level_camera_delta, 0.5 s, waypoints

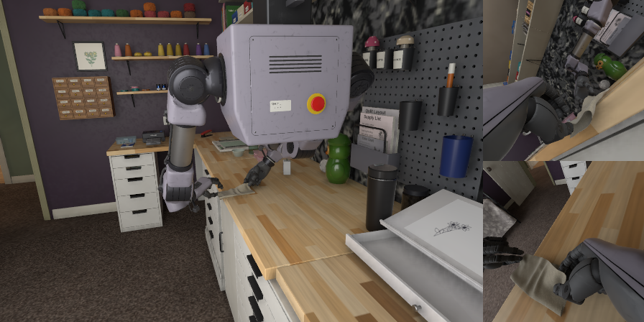R 15 469 1317, -45 56 -69, -51 48 72, 14, tips 15 31 124, 22 62 125, 5 59 123, -11 40 66, -27 37 60. L -126 476 1269, 56 50 66, -43 86 -28, 18, tips 15 -31 124, 22 -65 126, 5 -63 125, -11 -40 66, -27 -38 59. Base. Camera 495, -1 26 97, 100 4 0

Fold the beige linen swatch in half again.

R499500500500500500507t500499500i500503500m500511503r500500500l500500500 L499499500500500500501t500500500i500502500m500499500r500500500l500500500 B500500500
